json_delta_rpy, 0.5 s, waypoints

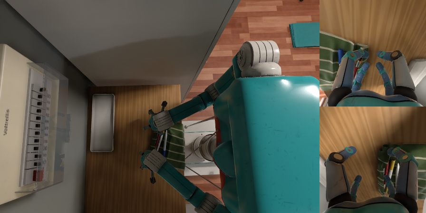R 355 -141 58, 18 -7 -98, -41 90 -13, 92, tips 0 -55 123, 50 0 123, 0 50 123, -51 0 123. L 398 31 54, 19 1 -98, 65 75 13, 29, tips 0 22 122, 21 0 122, 0 -21 123, -20 0 123. Base. Camera 337 -31 1111, -1 -18 -98, -100 5 0

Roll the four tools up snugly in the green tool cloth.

{"right": {"position": {"x": -4.4, "y": -1.8, "z": -15.4}, "rotation": {"roll": -0.1, "pitch": -0.2, "yaw": -3.1}, "grip": 0.44, "thumb": {"thumb_x": 0.0, "thumb_y": 15.3, "thumb_z": 0.0}, "index": {"index_x": -22.9, "index_y": 0.0, "index_z": 0.2}, "middle": {"middle_x": 0.0, "middle_y": -23.1, "middle_z": 0.2}, "ring": {"ring_x": 22.4, "ring_y": 0.0, "ring_z": 0.1}}, "left": {"position": {"x": 1.3, "y": -1.0, "z": -11.7}, "rotation": {"roll": 0.0, "pitch": -0.2, "yaw": 3.1}, "thumb": {"thumb_x": 0.0, "thumb_y": -0.4, "thumb_z": 0.9}, "index": {"index_x": 1.0, "index_y": 0.0, "index_z": 0.6}, "middle": {"middle_x": 0.0, "middle_y": -0.8, "middle_z": 0.7}, "ring": {"ring_x": -1.7, "ring_y": 0.0, "ring_z": 0.7}}, "base": {"forward": 0.1, "left": 0.0, "turn_left": 0.0}}
